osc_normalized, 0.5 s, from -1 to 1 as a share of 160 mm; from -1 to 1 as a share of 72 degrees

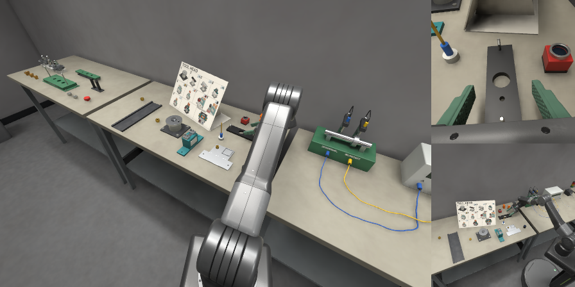R 784 -57 54, 36 74 -57, 90 -44 0, 76. Base. Camera -85 10 736, 72 11 -68, 14 -99 0

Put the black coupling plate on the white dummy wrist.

[0.054, 0.147, -0.176, 0.000, 0.000, 0.000, -0.38, 0.000, 0.000, 0.000]
